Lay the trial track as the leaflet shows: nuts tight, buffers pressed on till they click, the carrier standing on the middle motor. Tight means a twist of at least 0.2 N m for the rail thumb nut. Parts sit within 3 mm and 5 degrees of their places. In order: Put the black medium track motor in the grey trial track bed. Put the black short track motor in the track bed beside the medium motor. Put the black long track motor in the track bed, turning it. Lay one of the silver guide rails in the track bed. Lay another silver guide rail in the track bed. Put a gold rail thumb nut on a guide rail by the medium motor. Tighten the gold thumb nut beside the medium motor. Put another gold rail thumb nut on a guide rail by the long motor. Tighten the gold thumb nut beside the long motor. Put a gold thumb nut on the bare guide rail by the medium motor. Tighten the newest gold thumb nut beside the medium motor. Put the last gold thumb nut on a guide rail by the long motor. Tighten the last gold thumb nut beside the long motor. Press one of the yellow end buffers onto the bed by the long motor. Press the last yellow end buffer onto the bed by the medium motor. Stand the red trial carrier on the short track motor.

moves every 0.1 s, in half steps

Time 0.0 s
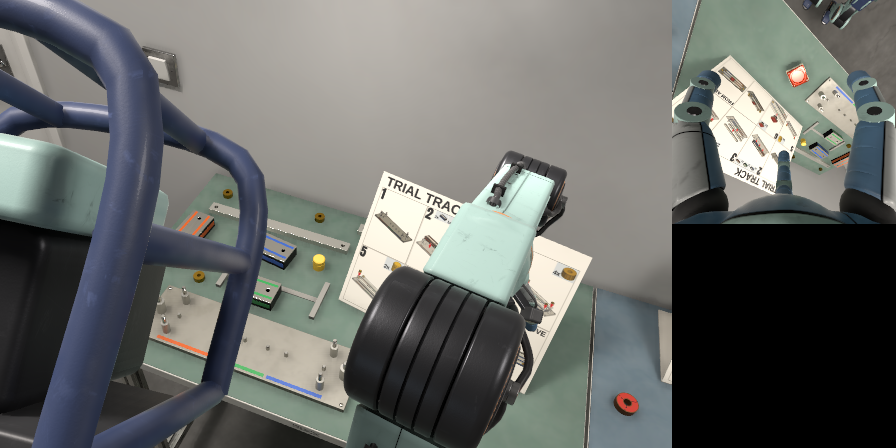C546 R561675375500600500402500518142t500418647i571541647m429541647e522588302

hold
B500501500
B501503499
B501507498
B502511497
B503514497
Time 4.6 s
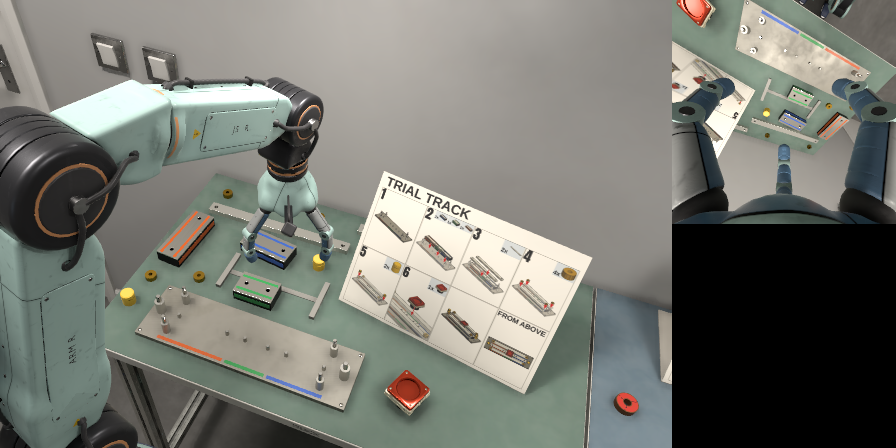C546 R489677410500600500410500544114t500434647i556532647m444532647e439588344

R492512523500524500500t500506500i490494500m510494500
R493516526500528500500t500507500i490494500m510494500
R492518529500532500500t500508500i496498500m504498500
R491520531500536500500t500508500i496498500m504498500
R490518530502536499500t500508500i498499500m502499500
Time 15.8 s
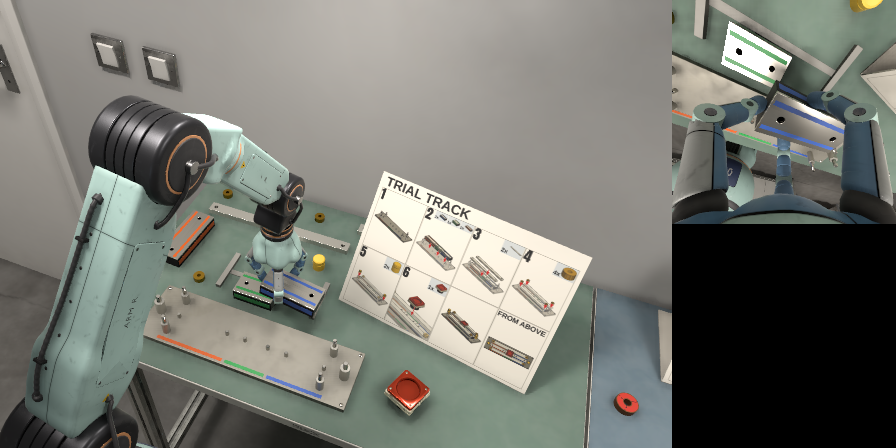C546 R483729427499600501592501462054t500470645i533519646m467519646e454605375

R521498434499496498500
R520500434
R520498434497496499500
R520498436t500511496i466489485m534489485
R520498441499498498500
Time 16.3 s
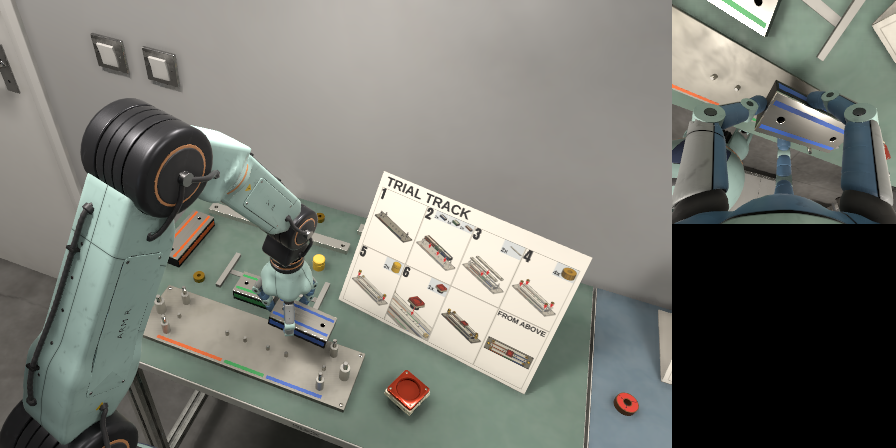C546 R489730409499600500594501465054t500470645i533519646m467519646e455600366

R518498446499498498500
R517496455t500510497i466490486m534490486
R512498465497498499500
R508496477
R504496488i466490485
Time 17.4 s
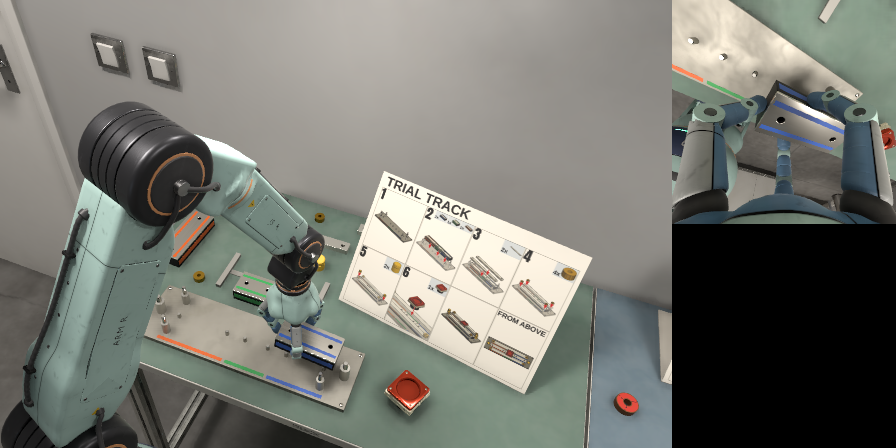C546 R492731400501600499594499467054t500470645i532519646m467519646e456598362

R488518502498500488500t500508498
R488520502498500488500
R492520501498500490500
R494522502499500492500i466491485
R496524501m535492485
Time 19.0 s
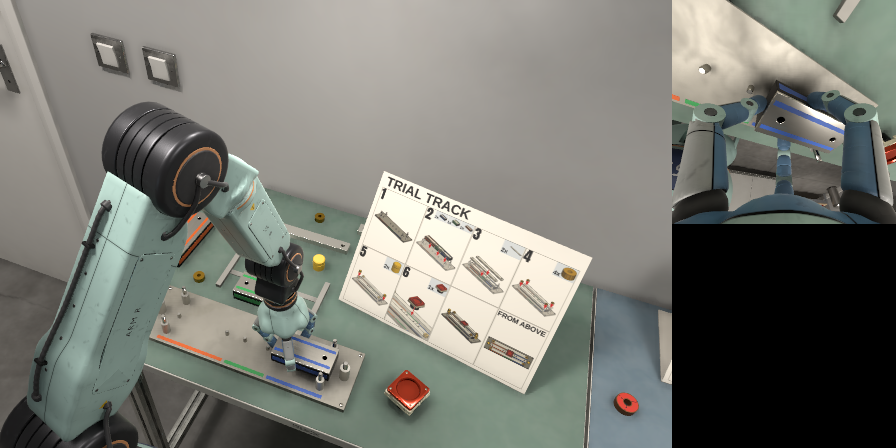C546 R490743400509600498594491467055t500470645i532519646m467519646e459603370

R502498499
R500500500
R499502498t500506498
R499502498
R500502500
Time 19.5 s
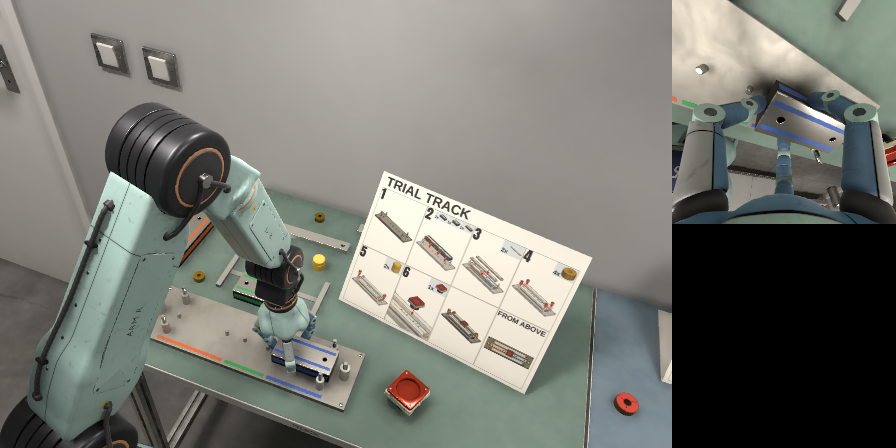C546 R490744400509600498594491467055t500470645i532519646m467519646e459604370

R500502500
R500502500
R500502500
R500502500
R500502500
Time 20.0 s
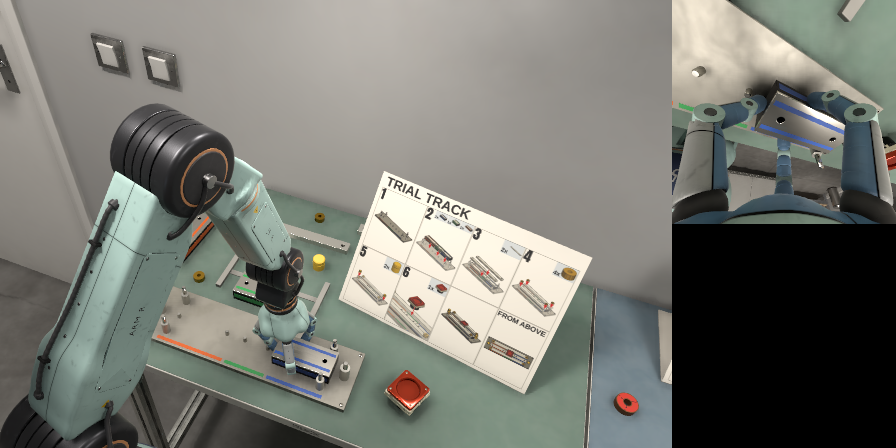C546 R490746400509600498594491467055t500470645i532519646m467519646e460605371

R500502500
R500502500
R500502500
R500502500
R500496500
Rt500506499
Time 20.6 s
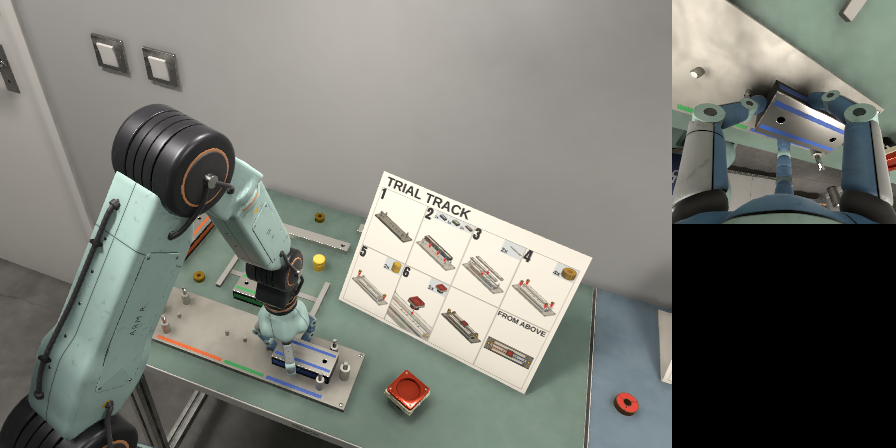C546 R490746400509600498594491467055t500470645i532519646m467519646e460605372

hold
hold
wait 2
Rt500494500i504504500m497504500
Rt500491500i512507500m488507500
Rt500489500i513508501m487508501
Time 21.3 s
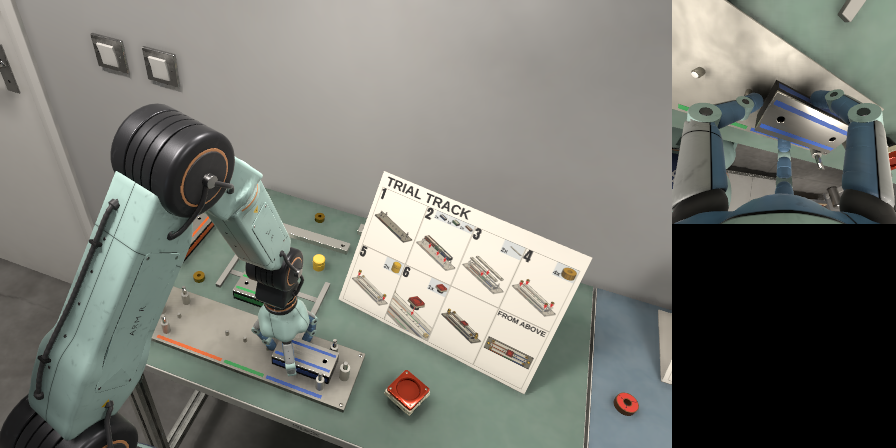C546 R490746400509600498594490467068t500464645i538523646m461523646e460605372

Rt500497500i513507500m486508500
R499504498t500501501i504502500m495502500
Rt500504501i498499499m502499499
Rt500506502i496497500m505497500
Rt500505501
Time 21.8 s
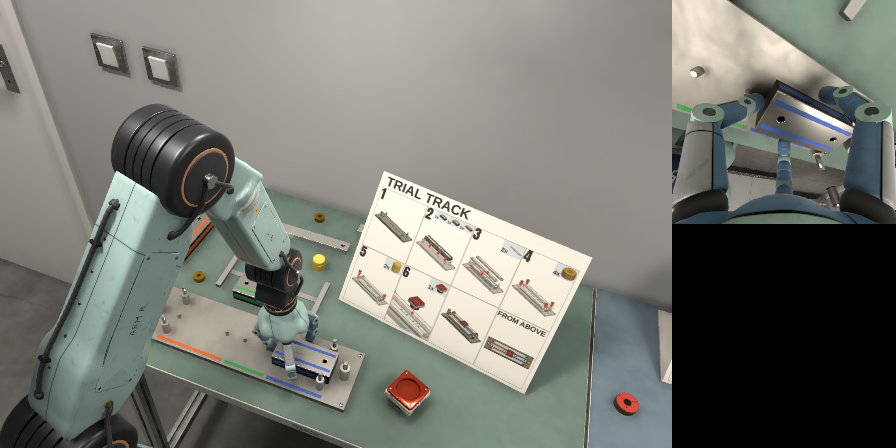C546 R490746400510600498594490467073t500468647i543526646m456526646e460605372

Rt500499500
Rt500495499
Rt500491498
Rt500496500
Rt500496501
Rt500497502
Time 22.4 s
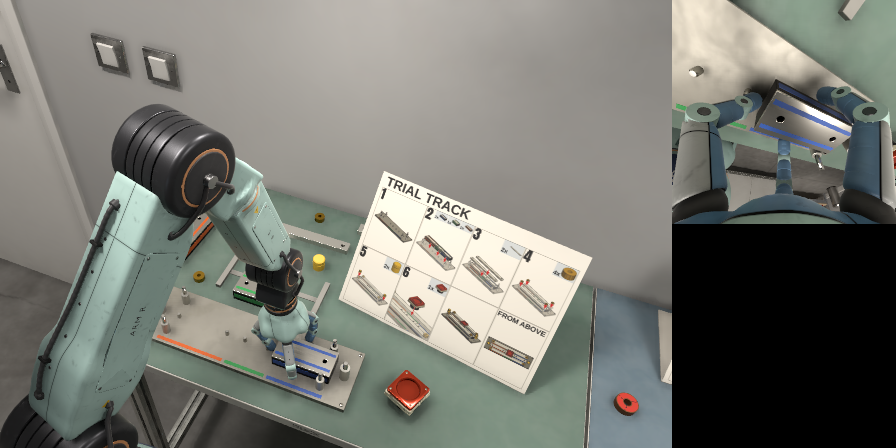C546 R490746400510600498594490467074t500464646i542525647m457525647e460605372

R498494501t500496503
R500482500
R500464500
R499446503501500502500t500499500
R492444514t500502499
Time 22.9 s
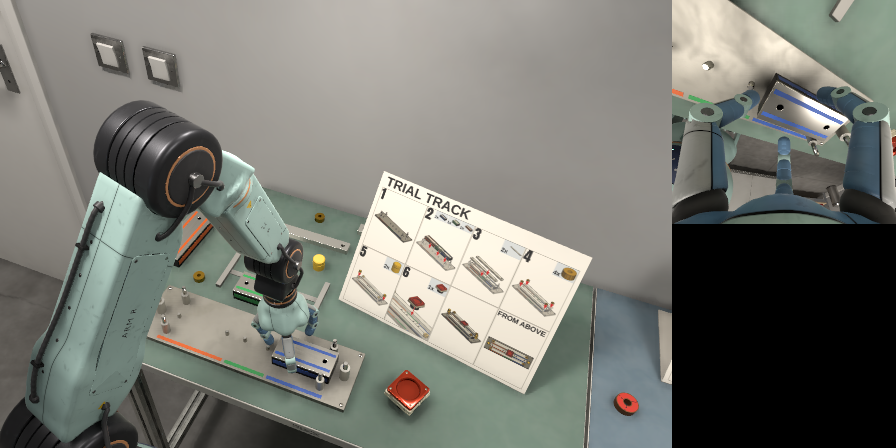C546 R490739400509600498594491467076t500460648i542525647m457525647e457601367

R483458533501500504500
R474476549500500504500t500501499
R469492557500500506500t500501499
R467502558502500506500
R467504560502502506500
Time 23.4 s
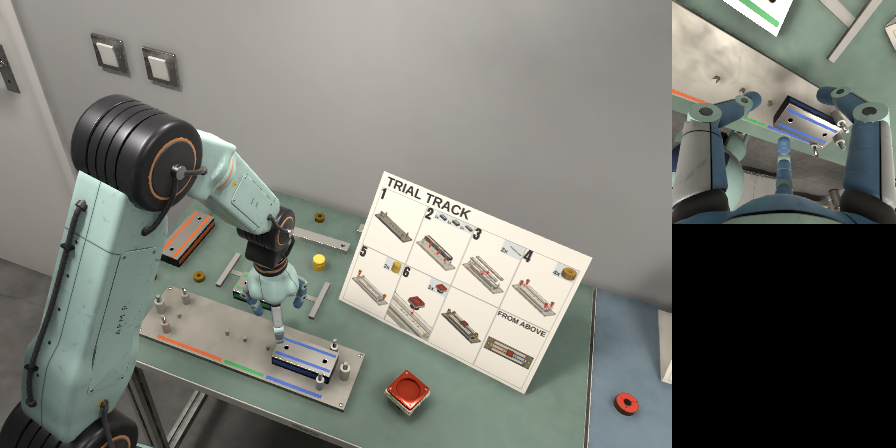C546 R483733412505600499594495467074t500463647i542525647m457525647e452600369

R468504562502500506500
R467504558502500506500
R467504558502500506500
R467504558502500506500
R467504560
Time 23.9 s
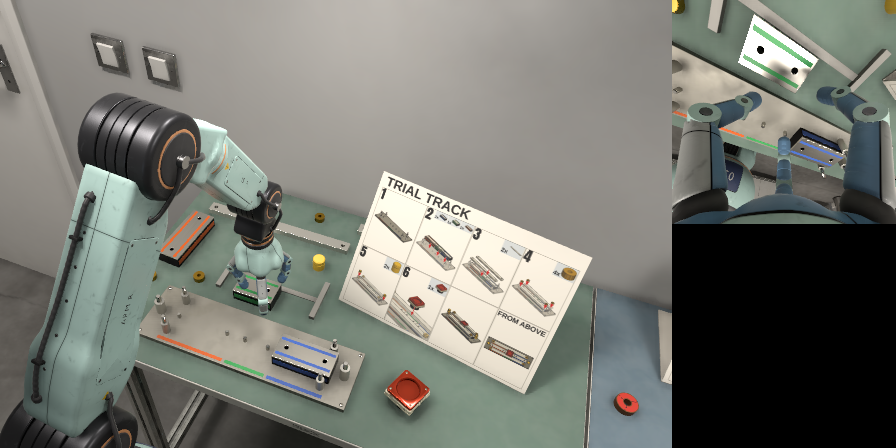C546 R473734429501600500594499466074t500463647i542525647m457525647e450605377

R467504560
R472504549
R480504536
R486502520
R495500508
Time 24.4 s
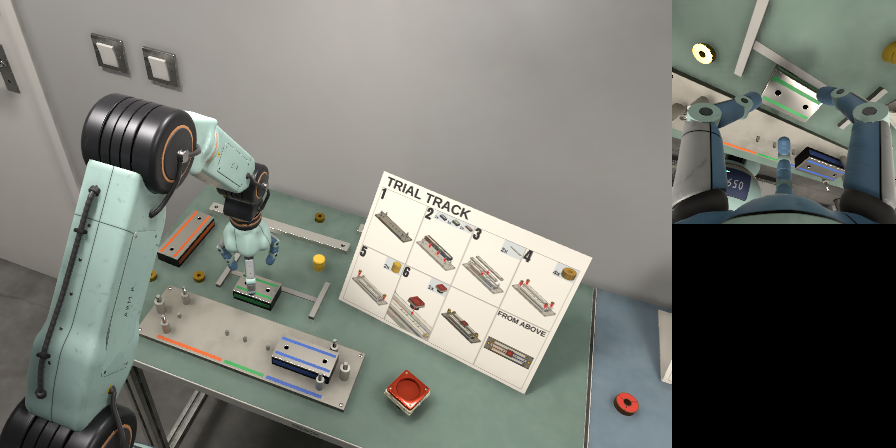C546 R467735440500600500594500466074t500463647i542525647m457525647e448609383

hold
hold
R500504500t500489500
R500510500
R500516500t500491500
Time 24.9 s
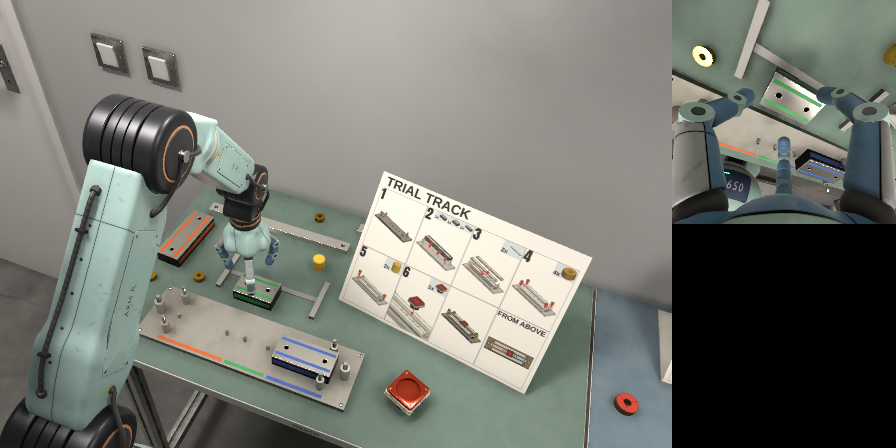C546 R467736441500600500594500466081t500453647i542525647m457525647e448610384

R503520501
R503522501
R501520502
R500520500
R500522500
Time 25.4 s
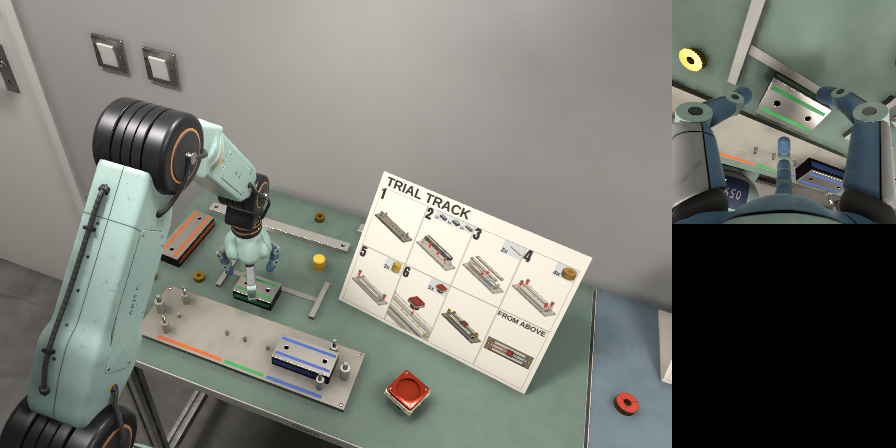C546 R467742441500600500594500466082t500452647i542525647m457525647e449613387

R502522499
R502520499
R502522499
R502520499500502500500
R500516500
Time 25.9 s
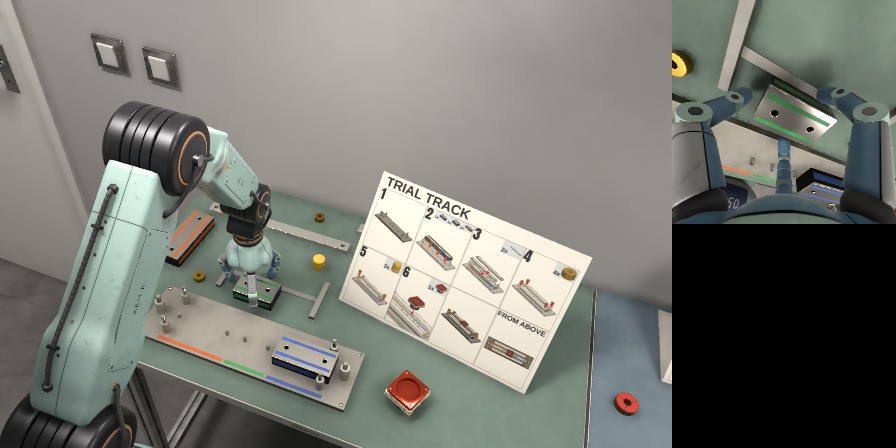C546 R467747441500600500594500466082t500452647i542525647m457525647e450616390

R501512502
hold
hold
R500500500
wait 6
Rt500505500i496497500m504497500
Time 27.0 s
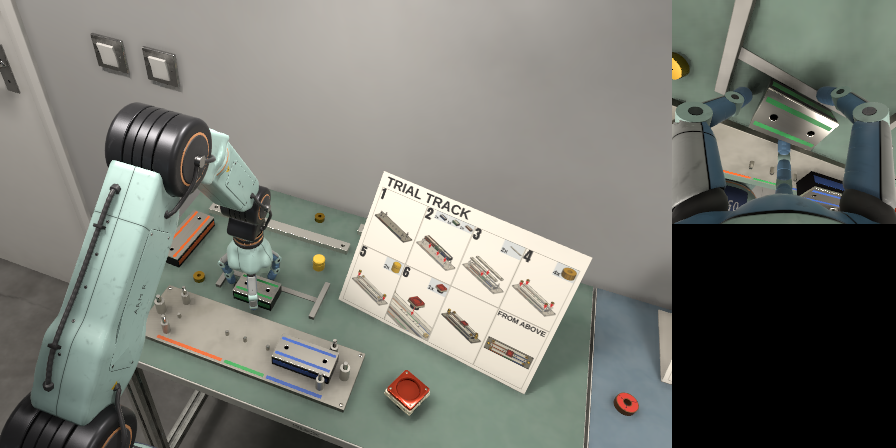C546 R467749441500600500594500466082t500452647i542525647m457525647e450617390

hold
Rt500505500i496497500m504497500
Rt500505500i496498500m504498500
Rt500505500i495498500m505498500
Rt500505500i495498500m505498500
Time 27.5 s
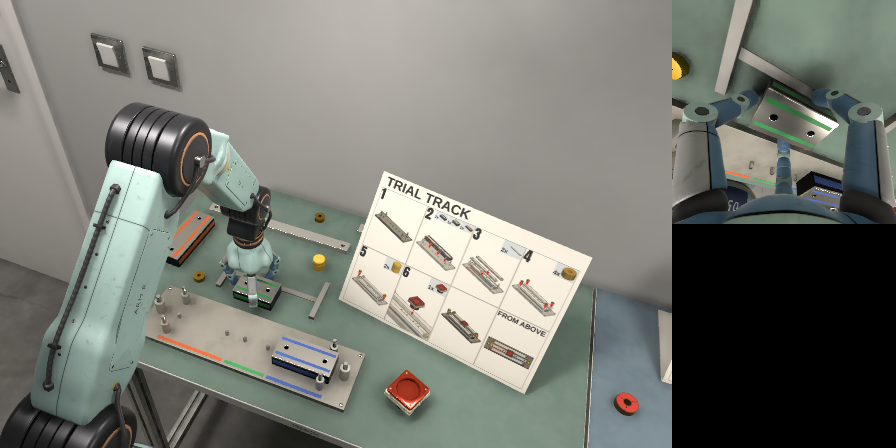C546 R467749441500600500594500466068t500460647i537521647m463521647e450617390

Rt500505500i496497500m501500500
Rt500505500i496497500
Rt500501500i495497500
Rt500502500i498499500m502499500
R500502500t500511497i488493496m514492497
Rt500520493i477487490m525485491
